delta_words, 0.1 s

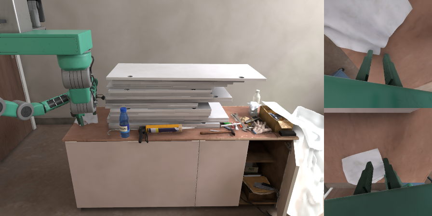R -501 741 1614, 0 100 0, 26 0 -96, 28. L -591 809 1563, 9 99 10, 73 0 -68, 28. Base. Camera 817, 0 39 92, 100 0 0

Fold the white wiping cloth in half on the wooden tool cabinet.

R right 0 L down 4 away 2 tipaway 0 B500500500
